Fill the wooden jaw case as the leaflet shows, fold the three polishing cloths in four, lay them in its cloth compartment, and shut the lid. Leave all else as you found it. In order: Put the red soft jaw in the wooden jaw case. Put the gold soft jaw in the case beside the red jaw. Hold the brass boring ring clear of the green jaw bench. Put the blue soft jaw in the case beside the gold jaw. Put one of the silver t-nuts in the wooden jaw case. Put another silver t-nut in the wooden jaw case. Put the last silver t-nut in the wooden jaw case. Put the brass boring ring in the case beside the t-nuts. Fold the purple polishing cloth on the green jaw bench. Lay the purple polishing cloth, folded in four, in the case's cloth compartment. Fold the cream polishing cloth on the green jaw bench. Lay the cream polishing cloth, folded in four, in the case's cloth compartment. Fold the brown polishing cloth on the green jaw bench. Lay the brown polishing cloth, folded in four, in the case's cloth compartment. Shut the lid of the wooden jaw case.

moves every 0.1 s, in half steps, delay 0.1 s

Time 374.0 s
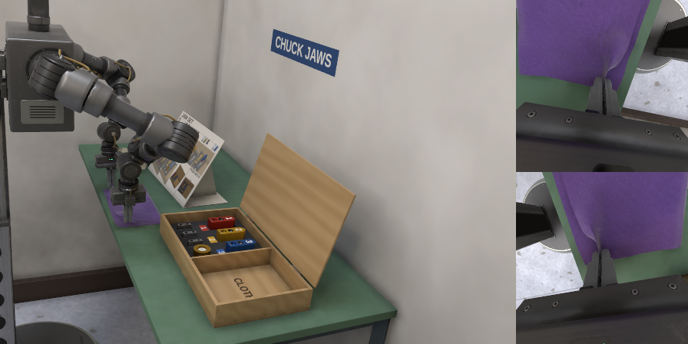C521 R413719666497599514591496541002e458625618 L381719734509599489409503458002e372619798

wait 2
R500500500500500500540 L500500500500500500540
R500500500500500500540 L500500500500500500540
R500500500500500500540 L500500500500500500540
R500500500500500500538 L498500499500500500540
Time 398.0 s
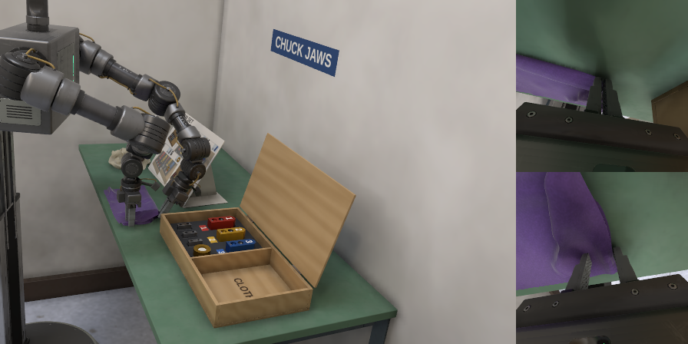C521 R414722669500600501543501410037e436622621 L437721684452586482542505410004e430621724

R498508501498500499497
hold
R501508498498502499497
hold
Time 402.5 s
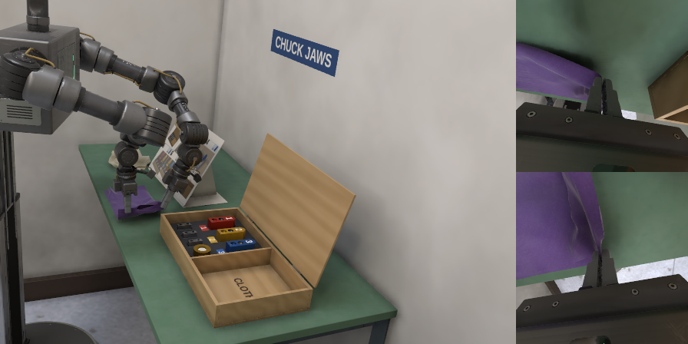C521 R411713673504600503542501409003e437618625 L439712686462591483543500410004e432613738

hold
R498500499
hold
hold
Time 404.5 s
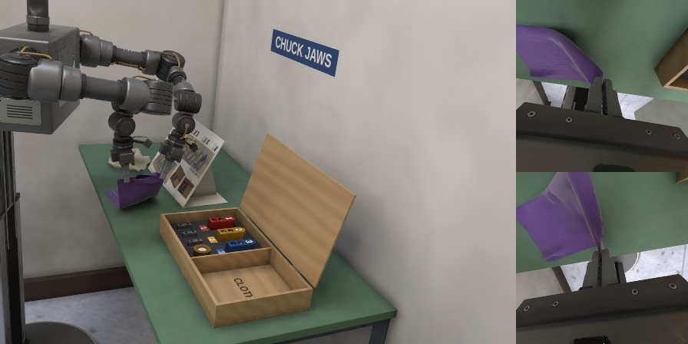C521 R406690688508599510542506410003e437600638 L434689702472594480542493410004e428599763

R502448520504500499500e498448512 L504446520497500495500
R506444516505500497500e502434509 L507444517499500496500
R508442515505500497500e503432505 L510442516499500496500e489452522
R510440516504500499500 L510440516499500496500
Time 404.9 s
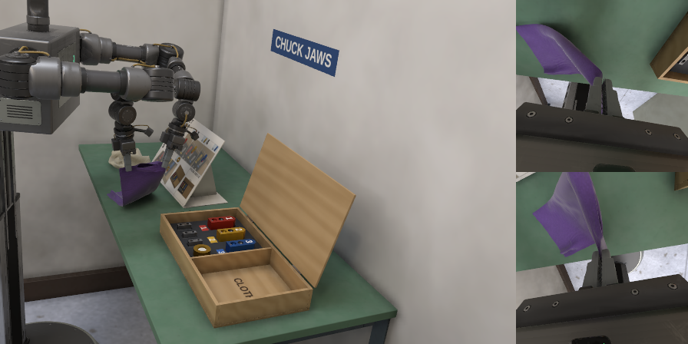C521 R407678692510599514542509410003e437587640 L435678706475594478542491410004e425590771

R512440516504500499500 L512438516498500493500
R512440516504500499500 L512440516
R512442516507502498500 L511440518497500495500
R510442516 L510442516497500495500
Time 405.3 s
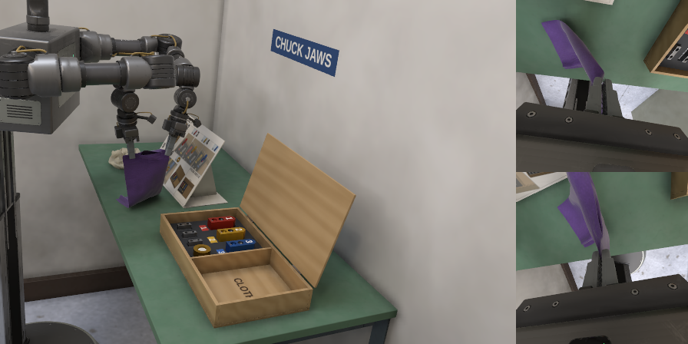C521 R409669695510598516542511410003e437580639 L437668708478595478542488410004e424584774

R511442514505500497500 L511442514
R512442510505500497500e497442491 L512444508499500496500
R513444504e493428488 L513442504501500496500
R516444501502500499500e491432487 L515444500501500496500e495448496
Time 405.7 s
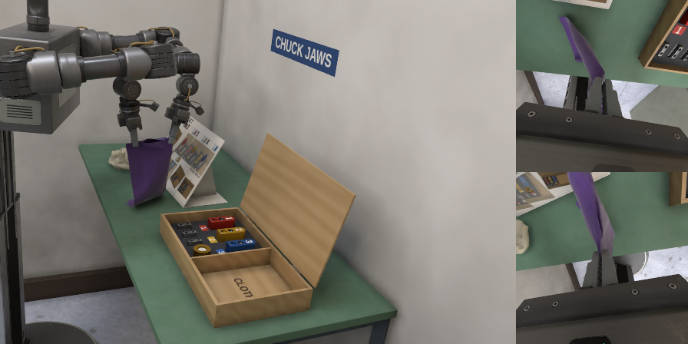C521 R411658697512597520542513410003e437572638 L439658711481595476542486410004e421577777

R518446497501500498500 L516444496501500496500e495436490
R518446495501500496500 L518446495501500496500
R517446493 L517448493501500496500
R517446493503502497500 L517448493
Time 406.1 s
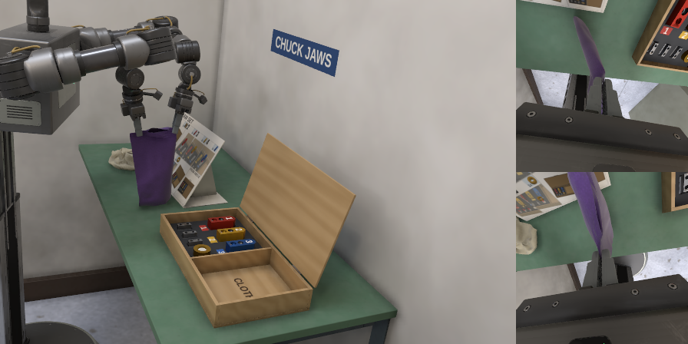C521 R414648697514597521542513410003e436561635 L443647710483596477541486410004e420567776

R516446494 L517448493503500497500
R517448493501500496500e490446478 L519446493e497452482
R519446493501500496500e483434480 L517446493501498496500e491442481
R517448493e482438478 L515448492501498496500
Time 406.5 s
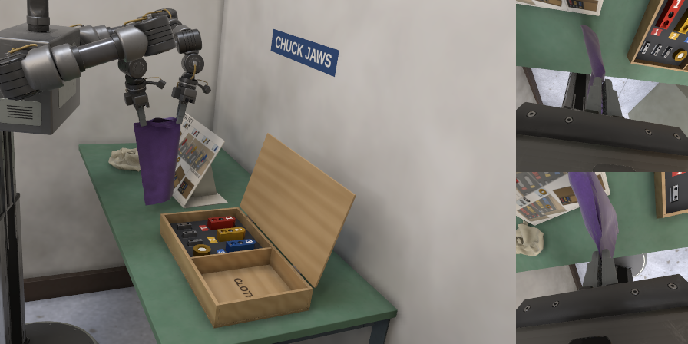C521 R418638696516596522542513410003e435553631 L446637709485596478541486410004e420560773

R514452496 L512454493
R512458495501500498500 L512460495
R511470497501500498500 L511470497501500498500
R509482497 L509480498
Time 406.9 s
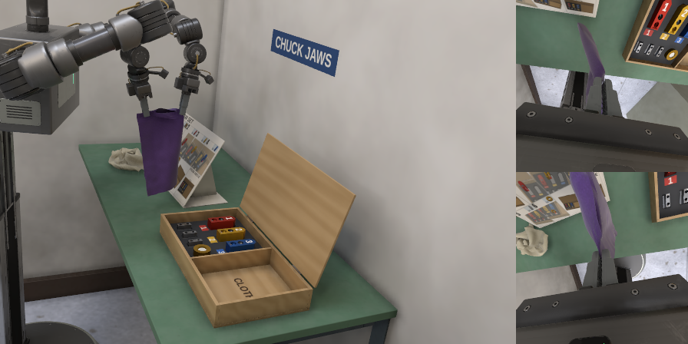C521 R420629694517596522542513410003e432543626 L449628708487597479542486410004e418551770

R504490499
hold
hold
hold
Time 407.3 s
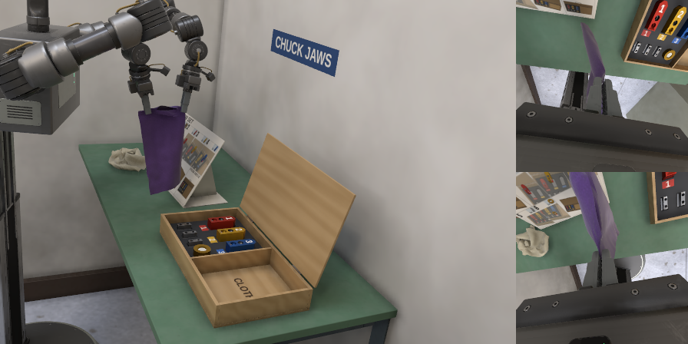C521 R421627694517596522542513410003e432542626 L449627708487597479542486410004e418550770

hold
hold
hold
R499502498
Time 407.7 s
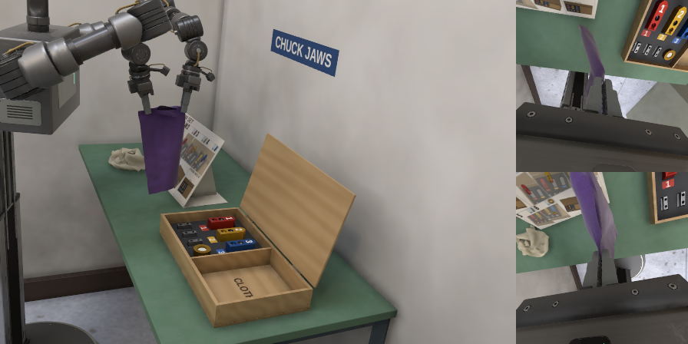C521 R421628694517596522542513410003e432542626 L449627708487597479542486410004e418550770

hold
hold
hold
hold
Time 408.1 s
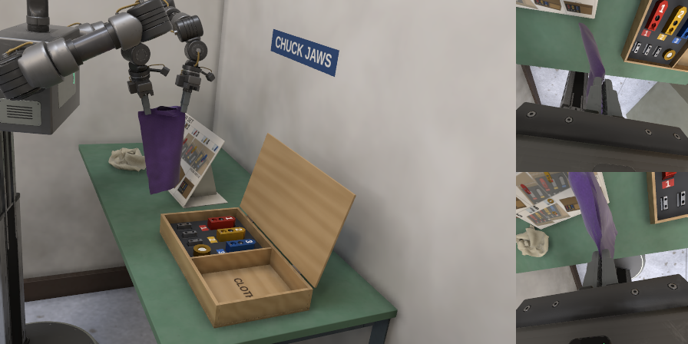C521 R421628694517596523542513410003e432543625 L449627708487597479542486410004e418550770

hold
hold
B500500499
B501500494
B502500485
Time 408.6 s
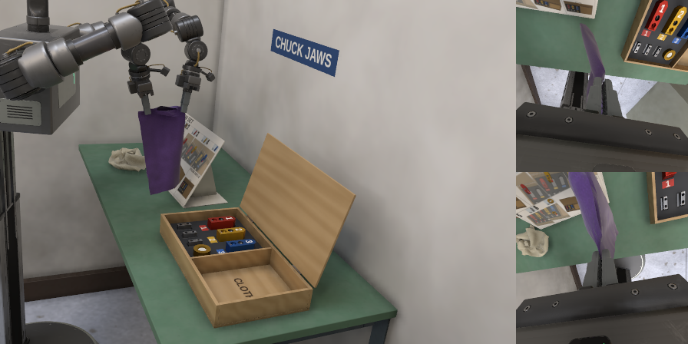C521 R421628694517596523542513410003e432543625 L449627708487597479542486410004e418551770

B503500473
R504500495 L504500495 B503500462
B504500451
B506500443
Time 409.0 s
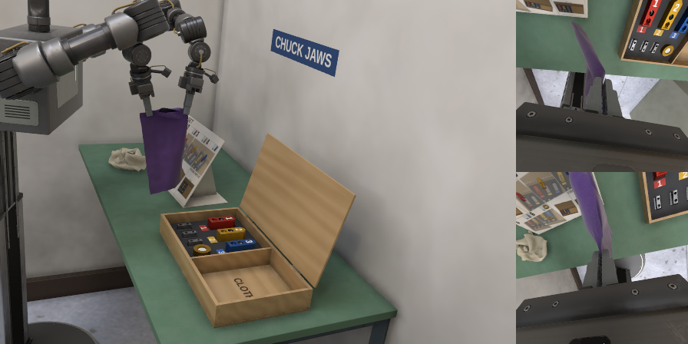C521 R424628688519596521536513408003e431543619 L453627700486597479536485408004e426551764

L499498496 B507500434
B507499427
R500500498500502500500 L500500498 B508499421
B508499418
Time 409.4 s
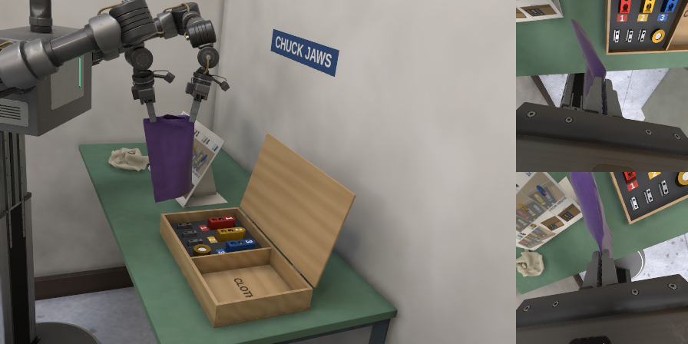C521 R431628671522596518519513403003e424543601 L461627677483597482519486403004e446550745

B508499416
B508499416
L498498498500502500500 B509499416
R498498500 B509499418
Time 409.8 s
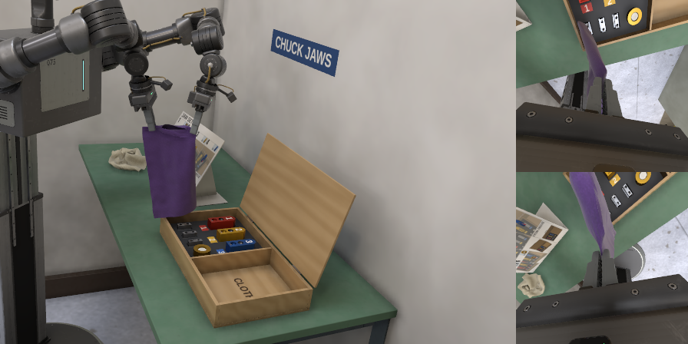C521 R434628643526596511492513401003e407543576 L465627641479597488492486401004e470550706

B508499423
B507499429
B506500436
L498498505 B506500444
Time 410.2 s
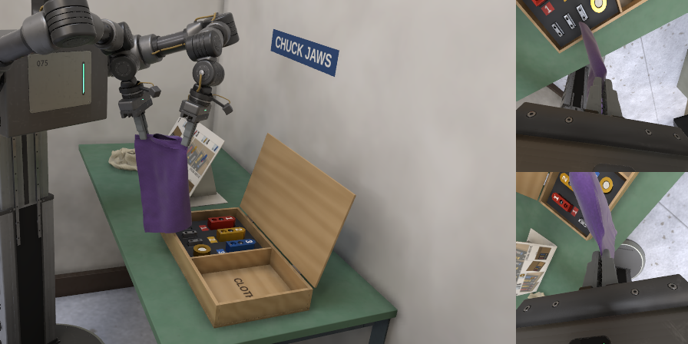C521 R431628621528596505471514405003e392542561 L461627612476597493470486406004e480550676

B505500453
R500500504 B504500463
B502500474
B501500486
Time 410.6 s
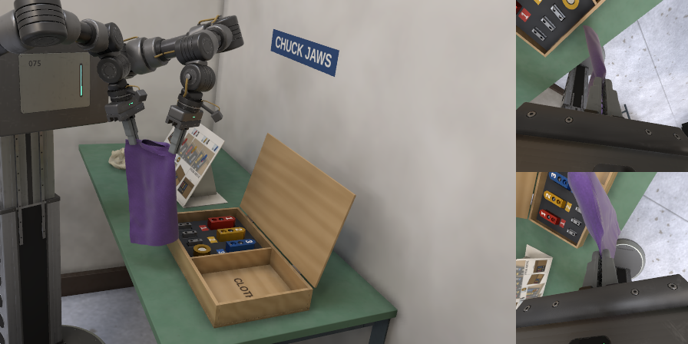C521 R428628609528596502460514409003e383542556 L456627597476597496460486410004e483550662

R500498504 L502500506499498498500 B504500495
B513500500
R502500503 B527500501
L506502494501500502500 B541500501
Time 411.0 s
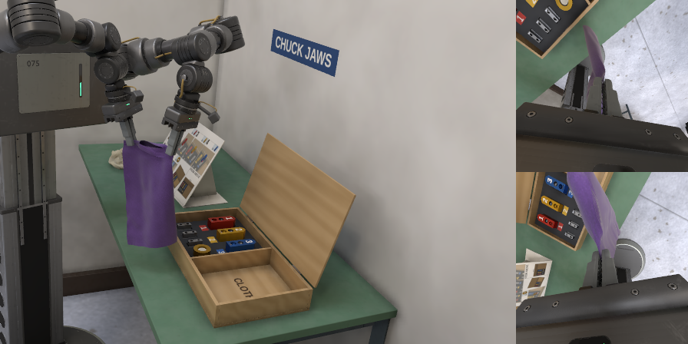C521 R427627607529596501458513410003e383542554 L456627594477597496458486410004e485550657

B552500501
B558500501
R505502492 B561500501
B560500501
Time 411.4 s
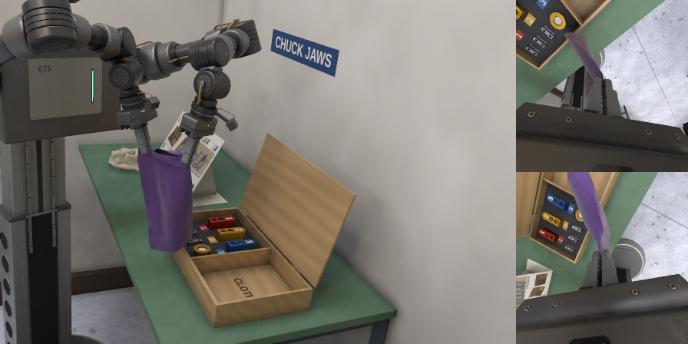C521 R442628592528596501458513410003e396543540 L470627579476597496458486410004e498550644

R496496505499498498500 B553500500
B544500500
B530500500
L495498503 B515500500
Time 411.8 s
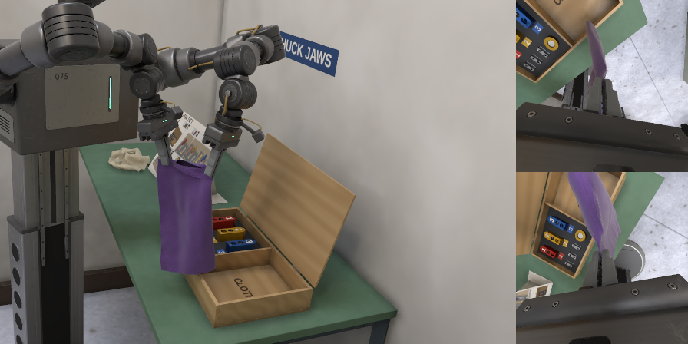C521 R458628576529596501459513410003e412542524 L486627564476597496458486410004e514550628

B505500505
B502500516
B504500532
R500500504 L503500505 B506500546
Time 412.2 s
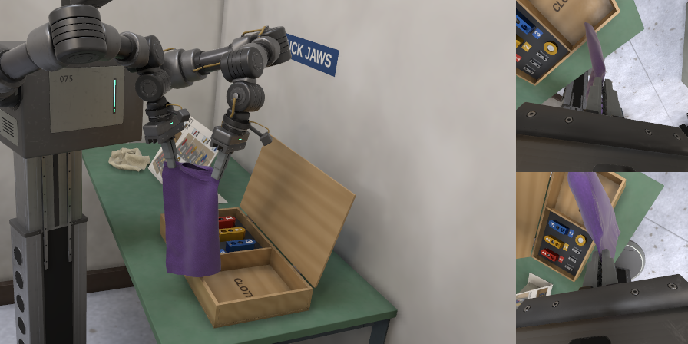C521 R461628575529596502460514409003e417542522 L490627563476597496460486409004e516550627

R509504499 B508500558
R509504500 B510501568
L504500503 B512501574
B512501578
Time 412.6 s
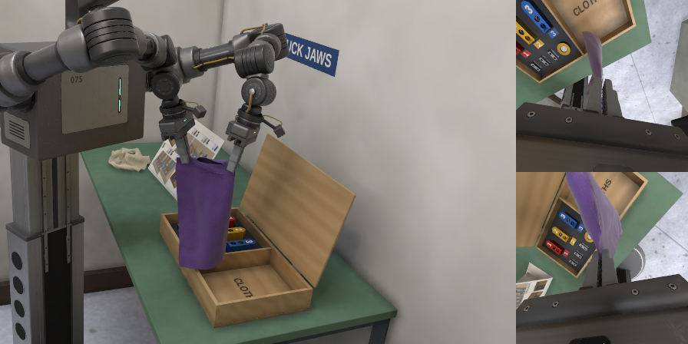C521 R470628587528596506475514404003e434542528 L500628579477597492474486404004e516551647

B512501578
R497498503 B511501575
B511501571
R502500498 B509501562
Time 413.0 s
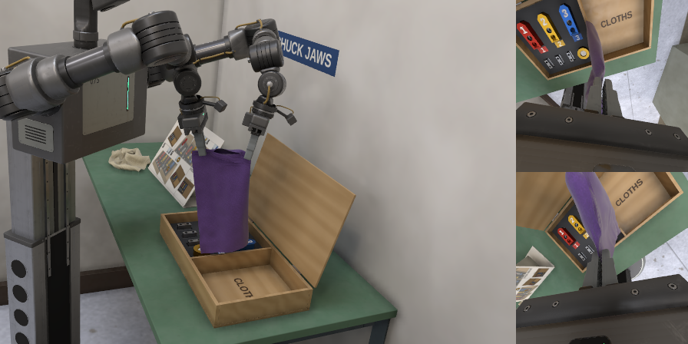C521 R478628606526596512496513401003e457542540 L510627606479597487496486401004e511550675

B508501551
B506500537
R496498496 L496498496 B504500523
hold
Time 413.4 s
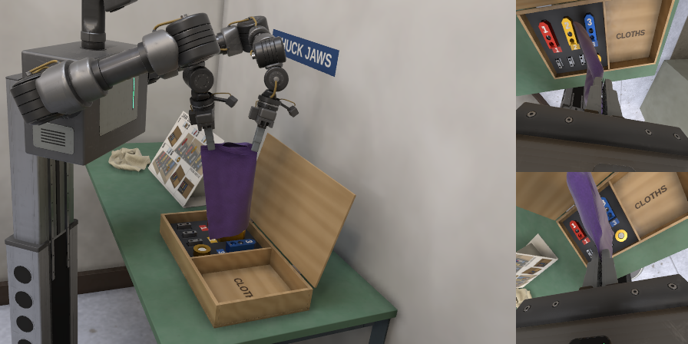C521 R483628620524596516511513402003e471542551 L514627624481597484511486402004e504550693

L498500492
R498500494
hold
hold
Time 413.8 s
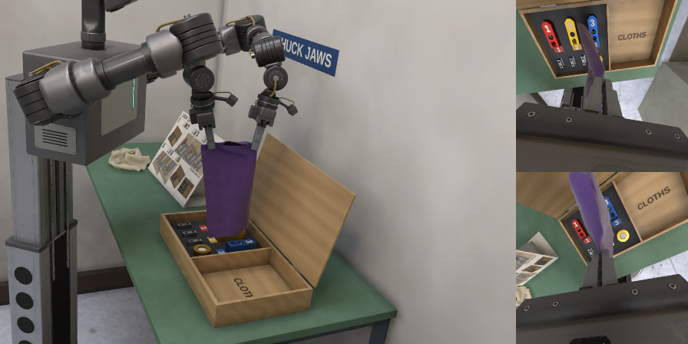C521 R482628621524596516513513402003e472542552 L513627625482597484512486402004e503551694

hold
hold
hold
hold
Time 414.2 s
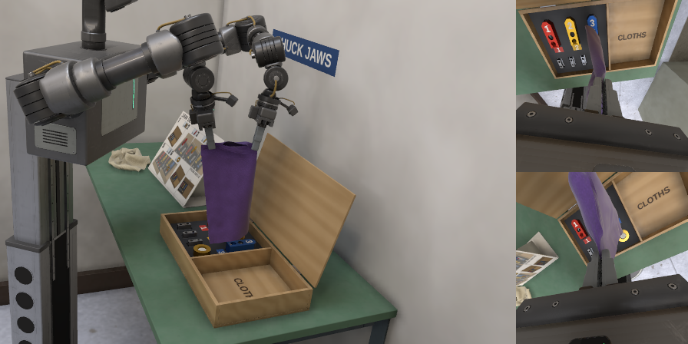C521 R483628621524596516513513402003e472543552 L513627625482597484512486402004e503551694

hold
hold
hold
hold
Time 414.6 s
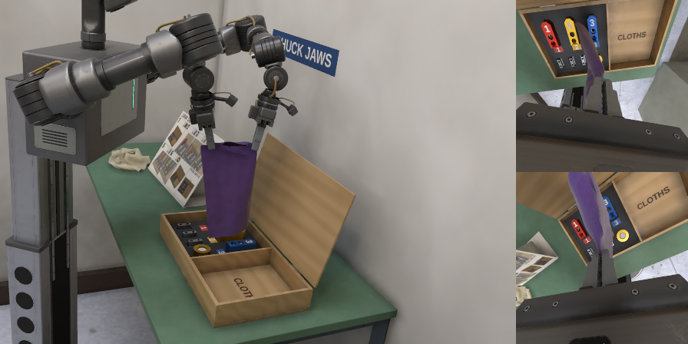C521 R482628621524596516513513402003e472543552 L513627625482597484512486402004e503551694

hold
hold
hold
hold
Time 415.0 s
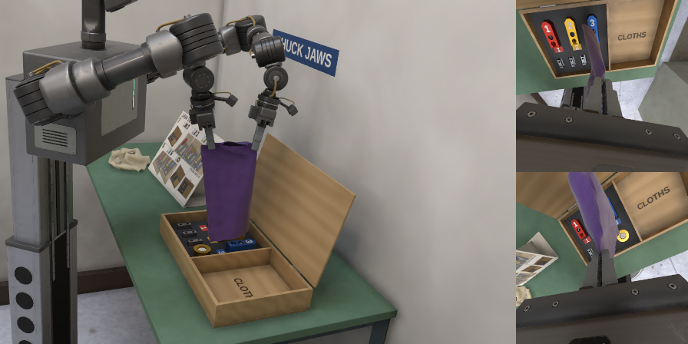C521 R482628621524596516513513402003e472542552 L513627625482597484512486402004e503551694

hold
hold
hold
hold
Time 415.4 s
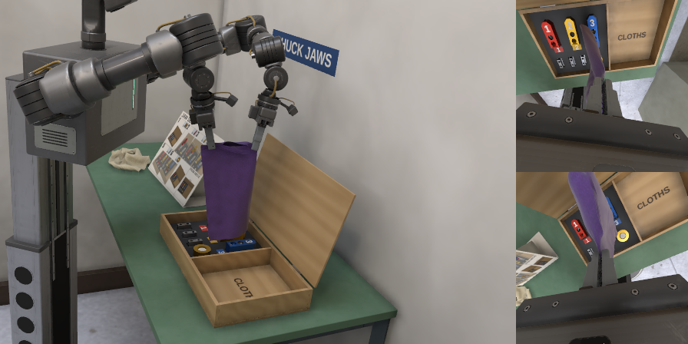C521 R483628621524596516513513402003e472542552 L513627625482597484512486402004e503551694

hold
hold
hold
hold
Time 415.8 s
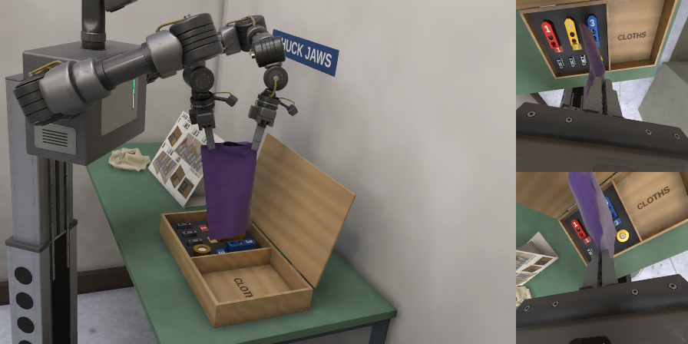C521 R482628621524596516513513402003e472542552 L513627625482597484512486402004e503551694

hold
hold
R502500494 L500500494
R504498488500498498500 L502500490500498498500
